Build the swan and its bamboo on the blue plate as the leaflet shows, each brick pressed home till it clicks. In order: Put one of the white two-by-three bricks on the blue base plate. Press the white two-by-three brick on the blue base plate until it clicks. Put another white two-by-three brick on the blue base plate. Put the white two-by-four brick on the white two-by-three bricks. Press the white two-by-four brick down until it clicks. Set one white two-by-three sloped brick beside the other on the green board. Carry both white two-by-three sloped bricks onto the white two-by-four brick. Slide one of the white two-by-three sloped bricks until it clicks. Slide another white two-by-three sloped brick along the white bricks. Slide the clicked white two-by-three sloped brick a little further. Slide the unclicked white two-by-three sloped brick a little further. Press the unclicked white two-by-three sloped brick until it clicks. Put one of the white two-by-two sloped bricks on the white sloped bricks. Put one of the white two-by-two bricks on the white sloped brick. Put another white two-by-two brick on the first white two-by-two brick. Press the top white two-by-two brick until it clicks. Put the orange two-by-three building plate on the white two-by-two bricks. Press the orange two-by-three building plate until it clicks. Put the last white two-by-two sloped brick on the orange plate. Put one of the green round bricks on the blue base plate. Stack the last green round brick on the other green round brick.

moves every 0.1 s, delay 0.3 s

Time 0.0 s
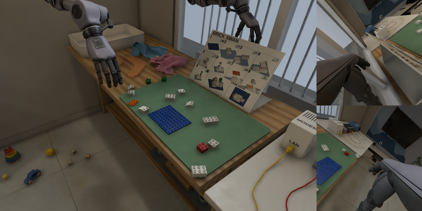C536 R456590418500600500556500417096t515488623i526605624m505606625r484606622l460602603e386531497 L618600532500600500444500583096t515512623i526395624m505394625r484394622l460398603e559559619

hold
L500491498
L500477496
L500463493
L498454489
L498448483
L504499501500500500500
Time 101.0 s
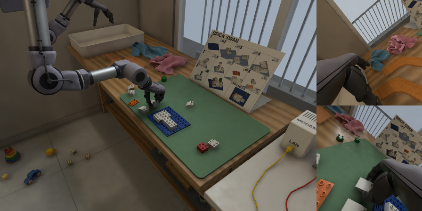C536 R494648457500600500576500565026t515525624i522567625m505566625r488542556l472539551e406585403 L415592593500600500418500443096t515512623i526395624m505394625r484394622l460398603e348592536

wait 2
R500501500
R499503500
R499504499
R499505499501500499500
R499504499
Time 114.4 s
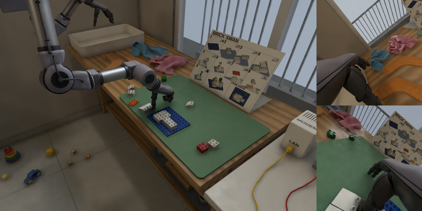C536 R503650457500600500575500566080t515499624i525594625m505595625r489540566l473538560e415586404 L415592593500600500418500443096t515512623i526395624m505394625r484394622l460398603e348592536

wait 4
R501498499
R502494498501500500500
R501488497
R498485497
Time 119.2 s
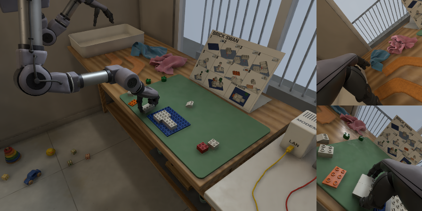C536 R486650451500600501575500566057t514509625i524582625m505582625r489540560l473538555e401581395 L415592593500600500418500443096t515512623i526395624m505394625r484394622l460398603e348592536

Rr500501498l500501498
Rr500501499l500501498
Rr500501499
Rr500501499l500501499
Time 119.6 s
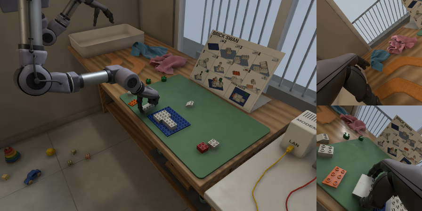C536 R486650451500600501575500566057t514509625i524581625m505582625r488542556l473539552e401581395 L415592593500600500418500443096t515512623i526395624m505394625r484394622l460398603e348592536

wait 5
Rt504530495
hold
hold
Rt503530495m500485497
Rt502530495
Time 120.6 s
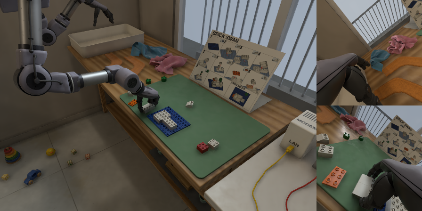C536 R486650451500600501575500566057t515509625i524581625m505582625r488543555l472540551e401581395 L415592593500600500418500443096t515512623i526395624m505394625r484394622l460398603e348592536

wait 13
Rt502530495
hold
hold
hold
hold
hold
hold
hold
hold
hold
hold
Rt501530495
hold
hold
Rt502530495
Rt503530495
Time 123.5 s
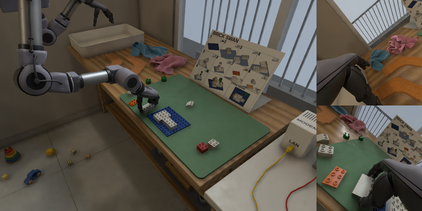C536 R486650451500600501575500566057t515509625i524581625m505582625r488543555l472540551e401581395 L415592593500600500418500443096t515512623i526395624m505394625r484394622l460398603e348592536

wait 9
Rt503530495
hold
hold
hold
hold
hold
hold
hold
hold
Rt504530495
hold
hold
Rt503530495
Rt502530495
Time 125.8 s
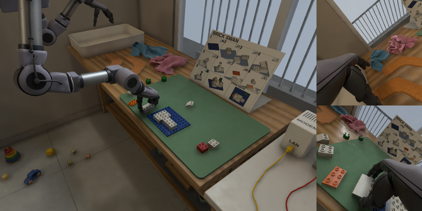C536 R486650451500600501575500566057t515509625i524581625m505582625r488543555l472540551e401581395 L415592593500600500418500443096t515512623i526395624m505394625r484394622l460398603e348592536

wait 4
R500497500
R500494500
R500493500
R500494500
R500496500
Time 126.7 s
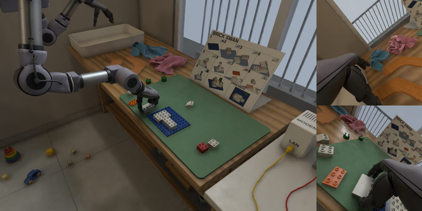C536 R486650451500600501575500566057t515509625i524581625m505582626r488543555l472540551e401581395 L415592593500600500418500443096t515512623i526395624m505394625r484394622l460398603e348592536

hold
hold
hold
hold
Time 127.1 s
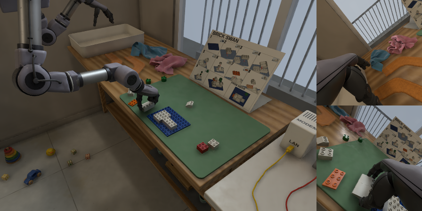C536 R486647451500600501575500566057t515509625i524581625m505582626r488543555l472540551e401580394 L415592593500600500418500443096t515512623i526395624m505394625r484394622l460398603e348592536

hold
hold
Rt502530495
hold
hold
hold
hold
hold
hold
Rt502530495
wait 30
R502494498
R504487495499501500500
R507483491499502500500
R510482488500502500500m500486497
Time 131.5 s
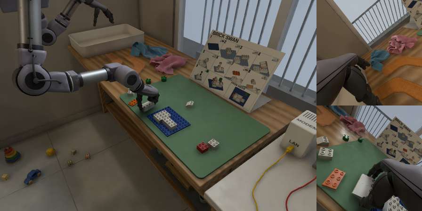C536 R486647451500600501575499566057t515509625i524581625m505582626r488543555l472540551e401580393 L415592593500600500418500443096t515512623i526395624m505394625r484394622l460398603e348592536

R514487483500503500500
R519492480500505500500
R522496478500505500500
R524498476500505500500
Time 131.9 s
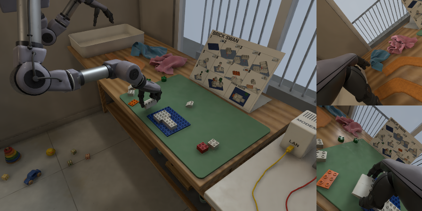C536 R491640445500600500577500563057t515509625i524581625m505582625r488543555l472540551e407575384 L415592593500600500418500443096t515512623i526395624m505394625r484394622l460398603e348592536

R525499474500505500500
R523500474500505500500
R520502476
R516504479500502500500
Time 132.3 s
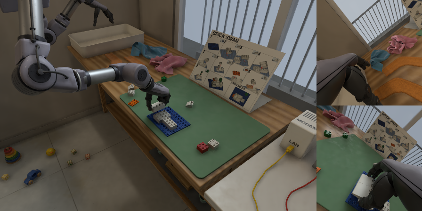C536 R500639435500600500582500557057t515509625i524581625m505582625r488543555l472540551e417567376 L415592593500600500418500443096t515512623i526395624m505394625r484394622l460398603e348592536

R512505484
R508504489
R504503494499500499500
hold
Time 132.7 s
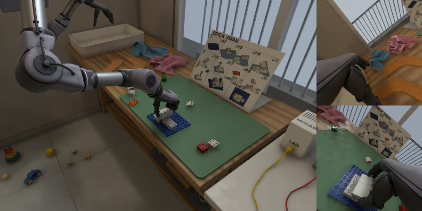C536 R508640426499600500584500554057t515509625i524581625m505582625r488543555l472540551e423562372 L415592593500600500418500443096t515512623i526395624m505394625r484394622l460398603e348592536

R500500500
hold
hold
hold
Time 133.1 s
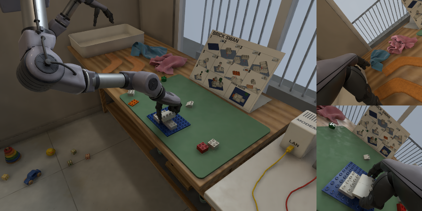C536 R509641424500600500584500554057t515509625i524581625m505582625r488543555l472540551e424562372 L415592593500600500418500443096t515512623i526395624m505394625r484394622l460398603e348592536

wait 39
R500501500
R500503500500499501500
R500504501
R500504501
R500504500t503530495
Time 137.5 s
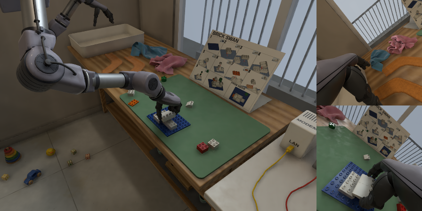C536 R509641424500600500584501555057t515509625i524581625m505582625r488543555l472540551e424562373 L415592593500600500418500443096t515512623i526395624m505394625r484394622l460398603e348592536

R500504499
R500504500
R500503500
R500503500
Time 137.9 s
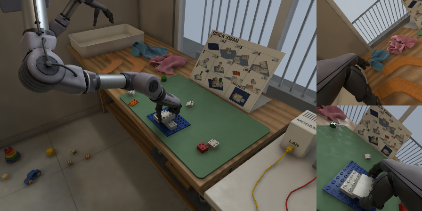C536 R509643424499600499583501555057t515509625i524582625m505582625r488543555l472540551e423564374 L415592593500600500418500443096t515512623i526395624m505394625r484394622l460398603e348592536

hold
hold
hold
hold
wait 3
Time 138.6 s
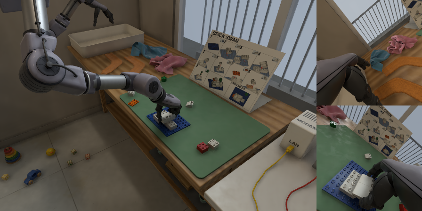C536 R509643424499600500583501555057t515509624i524581625m505581625r488543555l472540551e423564374 L415592593500600500418500443096t515512623i526395624m505394625r484394622l460398603e348592536

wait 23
Rt502530494
hold
hold
hold
hold
hold
hold
hold
hold
hold
hold
hold
Rt504543489i498479496m500481495
Rt504547487i498476496m500478495
Rt504550485i498473495m500476494
R500503500499500500500
R499505500t505550484m500476493
R499506500i498475494
R499506499499500500500
R498507500
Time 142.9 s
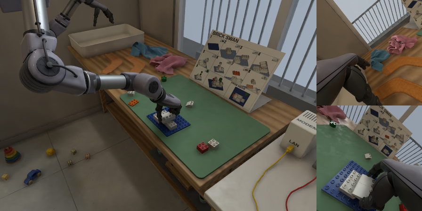C536 R509643425500600499583501555056t514508624i523580625m505580626r488543555l472540551e423564375 L415592593500600500418500443096t515512623i526395624m505394625r484394622l460398603e348592536

R498508500499500500500
R498509499
R498510499499500500500i498476495
R498510499t505551485i498475495m500476492
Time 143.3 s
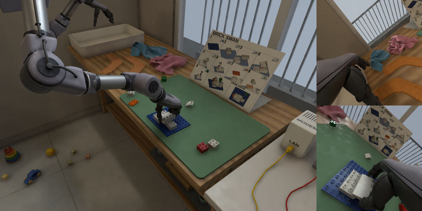C536 R509644425500600498583501555056t514508624i523579625m505580626r488543555l472540551e423565376 L415592593500600500418500443096t515512623i526395624m505394625r484394622l460398603e348592536

R498511499499500500500
hold
hold
hold
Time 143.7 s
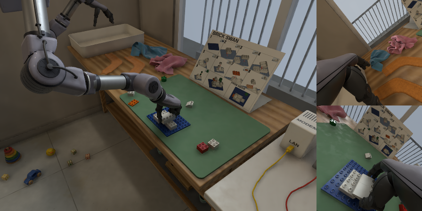C536 R509644425501600497583501555056t514507624i523579625m505579625r488543555l472540551e422566376 L415592593500600500418500443096t515512623i526395624m505394625r484394622l460398603e348592536

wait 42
R497507499t502531496i499486498m500487497
R497505499501500501500t500503500i500499500m500499500
R498503499t500499500i500501500m500500501
R498501499501500501500m500501500
R498500499501500501500t501500500
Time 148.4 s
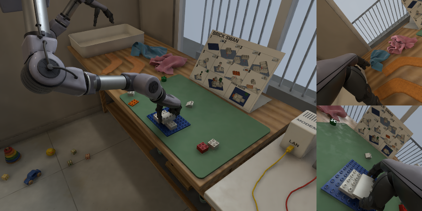C536 R509644425500600497583501555057t514507624i523579625m505579625r488543555l472540551e423566376 L415592593500600500418500443096t515512623i526395624m505394625r484394622l460398603e348592536

Rt501500500i500501500m500500499
R499498500t500496499i500504500m500503499
R499496500t500496500i501508500m500508500r500498505l500499504
R499492501t500496500i501510500m500511500r500499505
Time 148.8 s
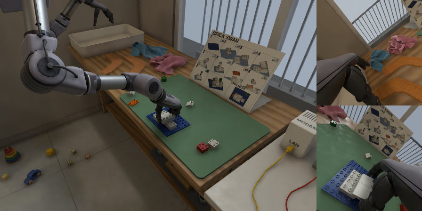C536 R509644424499600499583501555062t514504624i524581625m505581625r488543555l472540551e423565375 L415592593500600500418500443096t515512623i526395624m505394625r484394622l460398603e348592536

R499488503t501497501i501510500m500511500r500499505l500499505
R498486505i500505500m500505500r500499506l500499504
R497487505t500500501l500499504
R496491505t500501500r500499504
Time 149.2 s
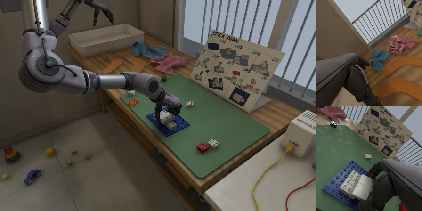C536 R508641425499600499583501555075t515500624i524590625m505590625r488541560l473539554e424562373 L415592593500600500418500443096t515512623i526395624m505394625r484394622l460398603e348592536

R497494505r500500502
Rl500500501
hold
hold
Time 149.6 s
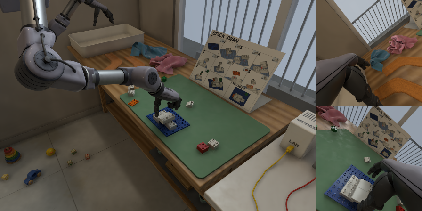C536 R507637427499600499583501555079t515500624i525594625m505593625r489540565l473538559e424559371 L415592593500600500418500443096t515512623i526395624m505394625r484394622l460398603e348592536

R500500500t505503501i500503500m500501500
Rt532521500i501512497m500511501r500499507l500499501
Rt554548487i503531488m500530497r500508533l500499514
Rt551572468i504540479m500544489r497550553l496523540
Rt517580454i504535477m500546478r492594532l487567537
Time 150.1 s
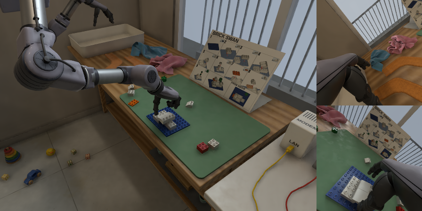C536 R507636427499600499583501555078t518501625i525595625m505594625r489540566l473538559e424559370 L415592593500600500418500443096t515512623i526395624m505394625r484394622l460398603e348592536

Rt487562461i502520483m500530480r491596498l483582511
Rr494560477l487562487
Rt490509495i500499501m500503497l494526484
Rt497495505i497477519m500478515r500496503l499505496
